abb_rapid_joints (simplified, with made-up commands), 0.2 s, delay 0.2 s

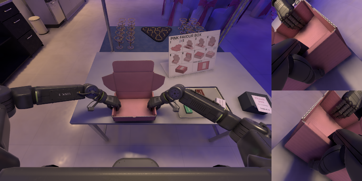R joints 36 43 -58 101 79 -60 -49, 429 -110 814, 0 0 -100, 3 100 0, 4, tips 13 31 104, 17 47 105, 3 48 105, -11 49 102, -23 49 92. L joints 74 49 -109 101 -74 34 127, 430 126 821, -1 0 -100, -3 100 0, 4, tips 13 -32 104, 18 -49 105, 4 -50 105, -11 -50 102, -23 -50 92. Torso joints 752. Base. Head 0 53. Camera 129 -4 1414, 60 0 -80, 0 -100 0
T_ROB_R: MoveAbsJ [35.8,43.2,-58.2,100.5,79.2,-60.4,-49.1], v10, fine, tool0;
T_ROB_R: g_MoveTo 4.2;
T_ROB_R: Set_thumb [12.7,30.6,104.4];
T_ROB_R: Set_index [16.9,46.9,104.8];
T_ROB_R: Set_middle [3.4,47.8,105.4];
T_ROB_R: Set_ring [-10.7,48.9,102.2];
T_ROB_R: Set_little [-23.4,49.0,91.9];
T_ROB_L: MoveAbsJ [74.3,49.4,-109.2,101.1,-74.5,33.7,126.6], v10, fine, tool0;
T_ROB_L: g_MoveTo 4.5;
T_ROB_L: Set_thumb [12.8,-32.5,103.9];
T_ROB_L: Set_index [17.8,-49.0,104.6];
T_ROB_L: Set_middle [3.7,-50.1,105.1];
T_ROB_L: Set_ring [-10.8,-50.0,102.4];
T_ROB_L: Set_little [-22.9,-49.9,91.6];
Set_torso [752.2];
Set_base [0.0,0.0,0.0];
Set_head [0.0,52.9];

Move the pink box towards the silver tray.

T_ROB_R: MoveAbsJ [35.8,43.0,-58.4,101.0,78.5,-60.3,-48.2], v10, fine, tool0;
T_ROB_R: g_MoveTo 0.0;
T_ROB_R: Set_thumb [15.8,54.7,93.6];
T_ROB_R: Set_index [16.7,36.6,100.4];
T_ROB_R: Set_middle [4.0,40.3,101.7];
T_ROB_R: Set_ring [-10.3,45.2,100.4];
T_ROB_R: Set_little [-22.6,47.2,91.3];
T_ROB_L: MoveAbsJ [74.1,49.9,-109.2,101.4,-74.4,33.5,126.3], v10, fine, tool0;
T_ROB_L: g_MoveTo 0.0;
T_ROB_L: Set_thumb [15.3,-53.4,94.0];
T_ROB_L: Set_index [17.0,-37.7,100.1];
T_ROB_L: Set_middle [3.8,-46.0,103.6];
T_ROB_L: Set_ring [-10.5,-46.3,101.2];
T_ROB_L: Set_little [-22.1,-47.6,91.0];
Set_base [7.2,-28.3,-0.1];
